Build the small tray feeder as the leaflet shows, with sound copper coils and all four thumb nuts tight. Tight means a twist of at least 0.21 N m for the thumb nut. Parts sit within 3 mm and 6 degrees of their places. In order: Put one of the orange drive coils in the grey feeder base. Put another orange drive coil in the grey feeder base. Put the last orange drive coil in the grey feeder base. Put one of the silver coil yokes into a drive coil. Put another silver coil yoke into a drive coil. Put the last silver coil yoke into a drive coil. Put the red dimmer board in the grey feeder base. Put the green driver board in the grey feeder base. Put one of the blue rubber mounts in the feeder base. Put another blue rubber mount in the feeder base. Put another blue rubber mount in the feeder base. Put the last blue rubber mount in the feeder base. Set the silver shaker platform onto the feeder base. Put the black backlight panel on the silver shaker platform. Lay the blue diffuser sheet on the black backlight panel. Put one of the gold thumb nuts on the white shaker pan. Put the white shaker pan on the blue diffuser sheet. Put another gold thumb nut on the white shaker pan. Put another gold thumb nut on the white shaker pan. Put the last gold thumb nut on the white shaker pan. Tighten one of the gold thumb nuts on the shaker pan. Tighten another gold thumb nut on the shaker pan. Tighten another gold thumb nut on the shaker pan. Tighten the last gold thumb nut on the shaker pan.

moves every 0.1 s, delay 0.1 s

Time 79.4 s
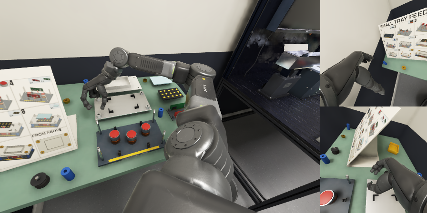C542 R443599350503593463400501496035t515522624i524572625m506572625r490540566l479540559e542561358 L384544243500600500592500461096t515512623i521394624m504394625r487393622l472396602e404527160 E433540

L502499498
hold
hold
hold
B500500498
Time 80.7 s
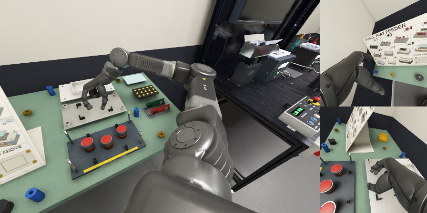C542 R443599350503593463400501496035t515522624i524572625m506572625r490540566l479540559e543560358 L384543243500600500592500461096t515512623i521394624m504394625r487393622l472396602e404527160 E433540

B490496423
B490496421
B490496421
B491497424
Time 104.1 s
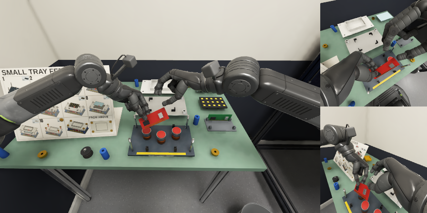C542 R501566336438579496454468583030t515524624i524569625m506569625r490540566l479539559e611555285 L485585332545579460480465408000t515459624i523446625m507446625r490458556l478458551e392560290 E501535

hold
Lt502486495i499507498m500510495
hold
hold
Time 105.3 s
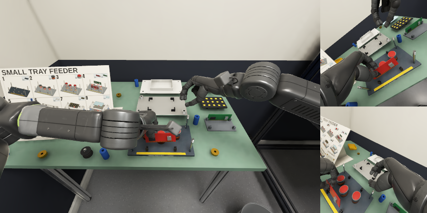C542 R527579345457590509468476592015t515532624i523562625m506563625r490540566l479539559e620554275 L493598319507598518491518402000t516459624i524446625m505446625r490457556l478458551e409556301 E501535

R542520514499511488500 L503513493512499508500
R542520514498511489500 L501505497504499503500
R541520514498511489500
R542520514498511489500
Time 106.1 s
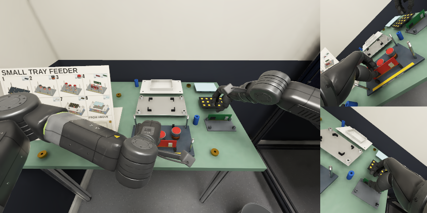C542 R562596357488599511491488599018t515530624i523563626m506564625r490540566l479539560e624555270 L494602318500596528491528404000t515459624i524446625m506447625r490457556l478458551e416557304 E501535

R526524509497508492500
R516521506498506494500
R507513502499504496500
hold
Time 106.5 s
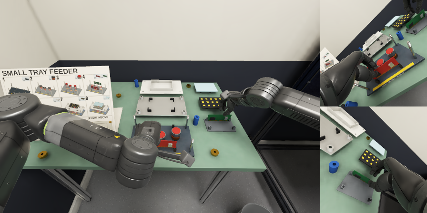C542 R573606361500600507501493600018t515530624i523563626m506564625r490540566l479539560e623557271 L494602318500596528491527404000t515459624i524446625m506447625r490457556l478458551e416557304 E501535

hold
hold
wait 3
R498498500 L498499499
hold
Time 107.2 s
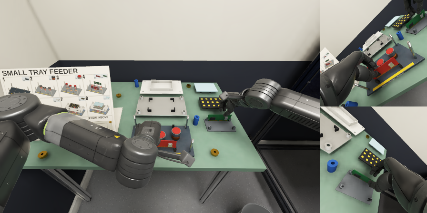C542 R573606361500600507502493600018t515530624i523563626m506564625r490540566l479539560e623557271 L494602318500596528491527404000t515459624i524446625m506447625r490457556l478458551e416557304 E501535

L498499499
R499498499
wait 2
R499507499t500505500i500494500m500495500 L500498499503498503500
R499514500500499500500 L500498498505497506500
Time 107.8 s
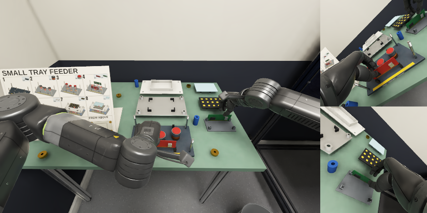C542 R572606361500600507502493600018t515530624i523563626m506564625r490540566l479539560e622558272 L493602318499596528491528404000t515459624i524446625m506447625r490457556l478458551e417557304 E501535

R500515500t500505500i500493500m500495500 L501501498
R500509499t500505500i500493499m500494500 L500504499501499502500
Rt500504500i500493500m500495500 L498505500
R498499499500500500500t499505500m500494500 L499504500t500487495m499512493
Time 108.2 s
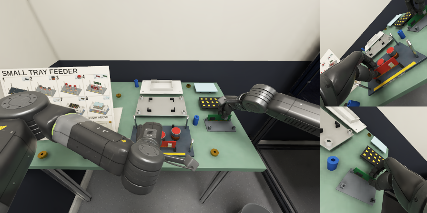C542 R572612361500600507501493600004t516536625i524554626m506556626r490540566l479539560e622560272 L493603318493595531492531405000t515459624i524446625m506446625r490457556l478458551e420558305 E501535

Rt499505500m500495500 L500503499500500499500
Rt500503499i500496498m500499499 L501502498500500497500
Rt501509496i499493497m500497497r500500498l500500498 L499503498500500496500
Rt502515493i498490496m499494495r500500497l501500497 L498504500500500496500
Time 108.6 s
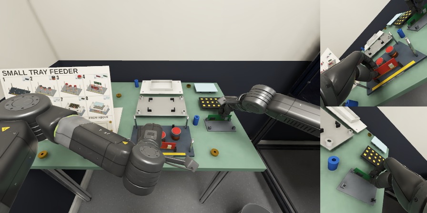C542 R572612361500600507501493600000t515538625i524552626m506553626r490540566l479539560e622560272 L494605318495595531492531405000t514459624i523446625m504447625r490457556l478458551e419559305 E501535

Rt502517493i497490496m499493496
Rm499494497r500500497l501501497 L497503499
Rr500500497
Rl500500498
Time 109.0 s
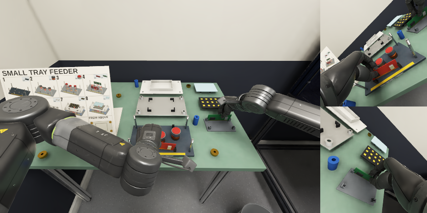C541 R572612361500600507501493600000t515539624i524551626m506552624r490540563l479540556e622560272 L494605319498595532493532405000t515459624i523446625m504447624r490457556l478458551e418560305 E501535

Rm500495498r500500497l500500498
L497501499501500499500
Rr500501497l500501498 L498498498504501496500
L498496498504501494500
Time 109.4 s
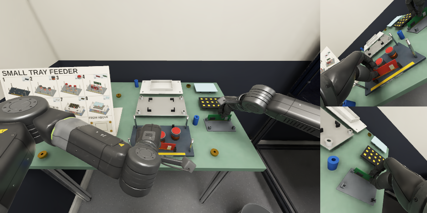C542 R572612361500600507501493600000t515539624i524551626m506552624r490540559l479540554e622560272 L494605318500594534493534406000t514459624i523446625m504447624r490457556l478458551e417560304 E501535

Ri497490496r500501498l500501498 L498495498502501493500e490500497
L499496499501501494500e491499498
Re500497501
Rr499501499l500501499
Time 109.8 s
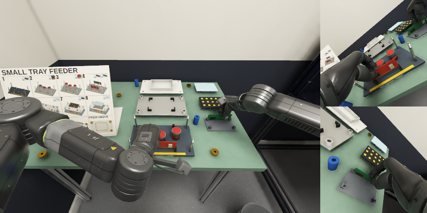C542 R572611361500600507501493600000t515539624i525551626m506552624r490541557l478541552e622559271 L494603318507593536494536407000t514459624i523446625m504447625r490457556l478458551e415560303 E501535

hold
hold
Rr500501499 L499500500499500500500
hold
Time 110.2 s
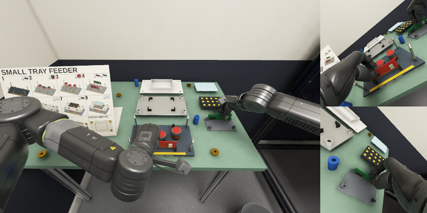C542 R572611361500600507501493600000t515539624i525551626m506552624r490542557l478542551e622558272 L494603318507593536494536407000t514459624i523446625m504447625r490457556l478458551e415560303 E501535

L499501499499499500500
L499502499499499499500
L499502499500500498500
L499502499
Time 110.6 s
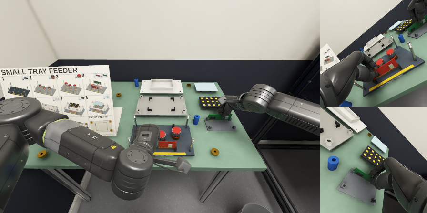C542 R572611361500600507501493600000t515539624i525551626m506552624r490542556l478542551e622558271 L494604318508594534495535406000t514459624i523446625m504447625r490457556l478458551e414560303 E501535

Rt503516494i496489496r500501500 L498502499500500498500
L498503499500500497500
hold
hold
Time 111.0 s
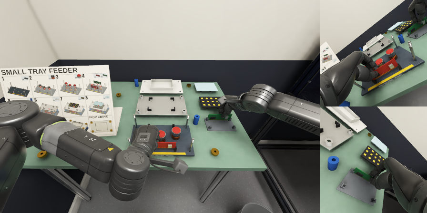C542 R572611361500600507501493600000t515539624i524551626m506552624r490543556l478542551e622558271 L494605318511593534496535406000t514459624i523446625m504447625r490457556l478458551e412562302 E501535

hold
L499507499
L499514499
L499512499
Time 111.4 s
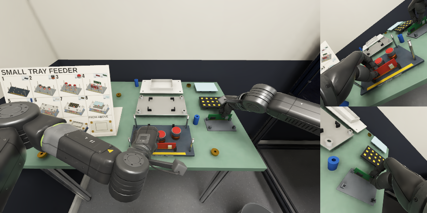C542 R572611361500600507501493600000t515539624i524551626m506552624r490543556l478542551e622558272 L494607318511593534495535406000t514459624i523446625m504447625r490457556l478458551e412563302 E501535

hold
hold
hold
R499488499 Lt500490496i499506498m501509495
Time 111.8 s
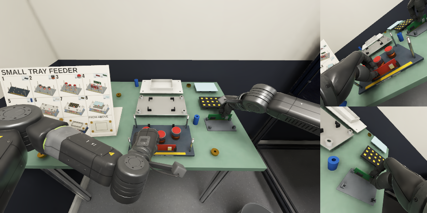C542 R572611361500600507501493600000t515539624i524551626m506552624r490543556l478542551e622558272 L494609318511593535495535407000t514459624i523446625m504447625r490457556l478458551e412565302 E501535

R499476499 L499500499t500496499i500502499m501503499
R499461499 L499499499t500501500i500499500m500499500
R496453498i497489495m500496498 Lt500501500i500498500m499498500
R484450497 Lt500502500i500498500m499498500
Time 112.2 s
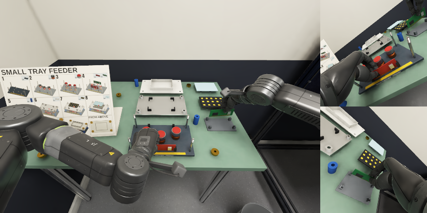C542 R572598361500600507501493600000t515539624i524550626m506552625r490543556l478542551e622554271 L494609318511593535495535407001t514461624i524445625m504446625r490457556l478458551e412564302 E501535

R469457494499500500500e488480515 L499497499t500502500i500498500m499498500
R456471491 L497485500499503500500t500506500i500495500m500495500r500501501l500501501
R448484489499500500500 L495472503498507501500t500503500i500497500m501497500r500502504e482473495
R443495488 L486464512495516503500t501508500i500493500m502492500r500501504l501502505
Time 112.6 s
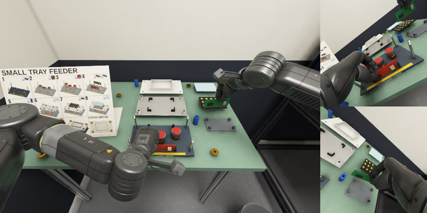C542 R556586358500600506501494600000t515539624i524550625m506553625r490543556l478542551e616548279 L493604318512594533491534406009t514465624i524441625m504442625r490458557l478459551e409560301 E501535

R442497488499500500500 L476462519493525504500t501511500i500489500m502488500r500501507l501501503
R442498488e467493529 L461468516493530504500t501512500i500489500m502488500l501501506
R442497487e466492527 L451477508493531504500r500501505
R447498488e466492524 L450487498494529504500t500504500r500500502
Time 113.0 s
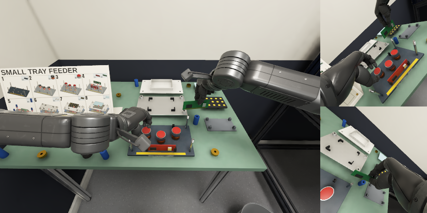C542 R536585353500600505501495600000t515539624i524550625m506553625r490543556l478542551e607547288 L482593323514597520459524412030t515476624i524430625m506430625r490459564l478461557e389549287 E501535

R451499489499500500500 L453495491495527504500i500499500r500500502l500500502e462493445
R454501490 L456501487495526506500
R453504490 L456503486496526506500
R457512491500500501500t504517493i497491496m499494497 L457509485497527507500
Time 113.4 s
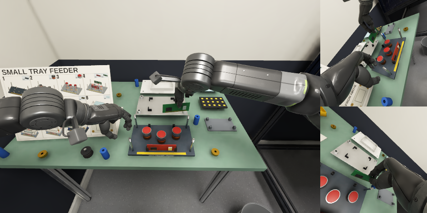C542 R515585349500600504501496600000t515539624i524550625m506553625r490543556l478542551e593544297 L463592320512599507427513433035t515478624i524429625m506429625r490460566l478461559e372546264 E501535

R467526493 L460519485497529508500
R479535495 L469528487498528508500
R492534497e491515504 L483532492498523507500
R499525498 L493528496499516505500
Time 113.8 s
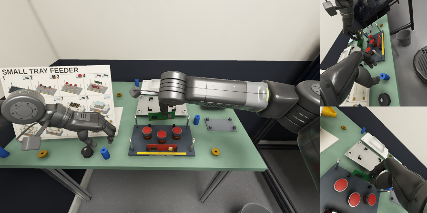C542 R503598347499600504501496600000t515540624i524550625m506553625r490543556l478542551e581550303 L447602314503600501405503468035t515478624i524429625m506429625r490460566l478461559e367551255 E501535

R501512499 L499515498500508503500
hold
hold
hold
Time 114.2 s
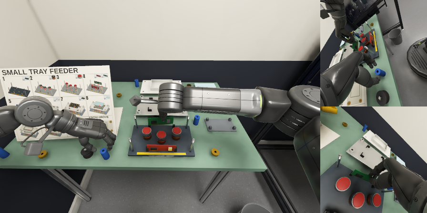C542 R502602347499600504501496600000t515540624i524550625m506553625r490543556l478542551e581552303 L446606314500600501403500475035t515478624i524429625m506429625r490460566l478461559e368552256 E501535

R502499499499500500500
hold
hold
L502498499
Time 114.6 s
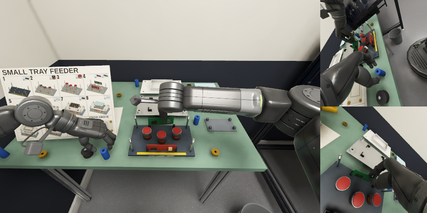C542 R503602347499600503501497600000t515540624i524550625m506553625r490543556l478542551e581552303 L446606314500600500403500475035t515478624i524429625m506429625r490460566l478461559e368552256 E501535

hold
Ri496489495
hold
hold
R501499499503503498500 L502507499
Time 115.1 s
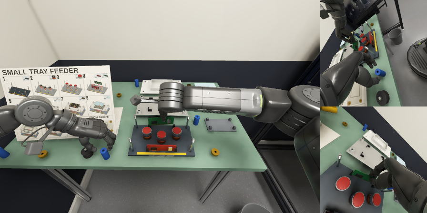C542 R503602347499600503501497600000t515540624i523550625m506553625r490543556l478542551e581552303 L447606314500600500403500475035t515478624i524429625m506429625r490460566l478461559e368552256 E501535

R501499499506507496500 L502514499t500497500i500502500m500502500
R501499498507508496500t505516494i498490496 L501517499t500495500i500504500m500504500
R501499498506508496500 L500515499t500495500i500504500
R501502498504505497500 L501511498t500495500i500504500m500504500
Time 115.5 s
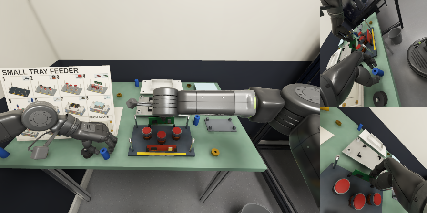C542 R503602347505599511511488599000t515540624i523551626m506553625r490543556l478542551e577551305 L447613314500600500403500475027t515474624i524432625m506432625r490460566l478461559e368554257 E501535

R501504499 L501507499t500496500i500504500m500504500
R501505499 L501503499t500496500i500504500m500504500
R501504500 Lt500496500i500504500m500504500
R500503499500500501500 Lt500496500i500504500m500504500
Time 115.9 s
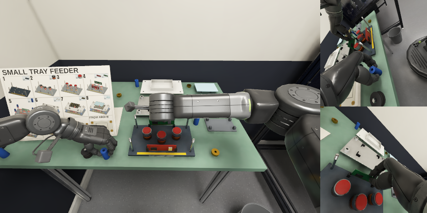C542 R503604347507599513512487598000t515539624i524550625m506553625r490543556l478542551e575552305 L447615314500600501403500475019t515470625i524436625m506437625r490460566l478461559e368555257 E501535

R499502498500500502500 L501499499t500501500i500499500m500504500
R500502498500500503500 Li500499500m500504500
R502502500500500504500 Lt500495499i499503500m500501500
R502502500 Lt501487497i499506499m500502499r500500497l501500498
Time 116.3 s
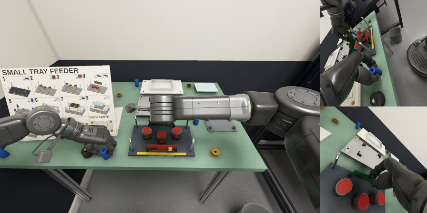C542 R503605347504599513513487598000t515539624i524550626m506553625r490543556l478542551e576554305 L447615314500600501403500475019t515472625i524436625m506440625r490460566l478461559e368555257 E501535

hold
Lt501490497m500503498l501499497
Lt501490497i499506498m500504498r500500497l501499497
Lt501488497i499507498m500505498
R501503499 Lr500500497l500500498
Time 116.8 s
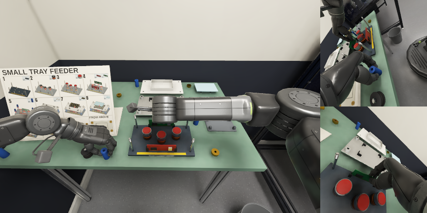C542 R503606347502599512513487598000t515539624i524550625m506553625r490543556l478542551e577554304 L447615314500600500403500475015t515468624i524437626m506439625r490459562l479460556e368555257 E501535

R501510499 Lr500500497l500500498
R501512499 Lt502487496i499507498m499505498l500500498
R501507499 Lr500499497l500499498
Lm500506498l500499498
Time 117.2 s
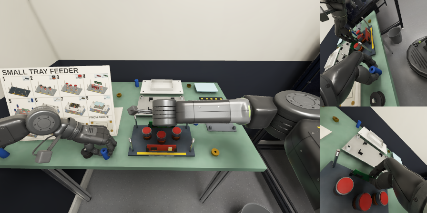C542 R503609347502599512513487598000t515539624i524550625m506553625r490543556l478542551e577556304 L447615314500600500403500475015t515468624i524437626m506439625r490460560l479460553e368555257 E501535

Lt502487496i499508497m500506497r500499498
Lr500499498l500499499
Rt503513496i498492497m500495498 Lt502486495l500499499
R501499499t501504499i499497499m500498499 Lr500499499
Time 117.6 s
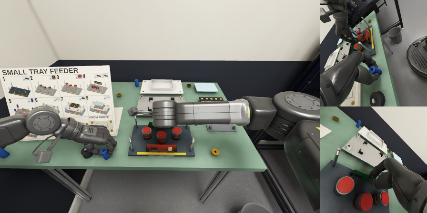C542 R503610347502599512513487598000t515539624i524550625m506553625r490543556l478542551e577557304 L447615314500600501403500475014t515468624i524438625m506439625r490459557l478459551e368555257 E501535

R501498499t500499500i500501500m500501500 Lr500499499
Rt500499500i500501500m500501500
R501498499t500498500i500502500m500502500e500496500 L501497499
Rt500498500i500502500m500503500 L502490499
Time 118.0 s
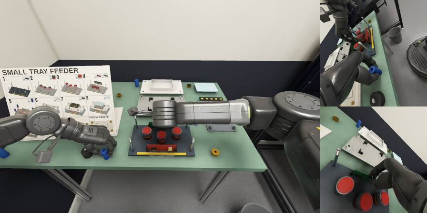C542 R503610347502599512513487598001t515537624i524552626m506554625r490543556l478542551e577556304 L447615314500600500403500475014t515468624i524437625m506439624r490457556l478458551e368555257 E501535

R501496499t501494500i500508500m500506500r500499501l500499501 L505481500
R501486499t500495500i500509500r500500503l500500503 L511473501e504489508
R502473500t500499500i500505500m500502500r500499504l500499504 L519468503
R509463502499499501500t500496500i500507500m500505500r500497505l501497504 L526465503
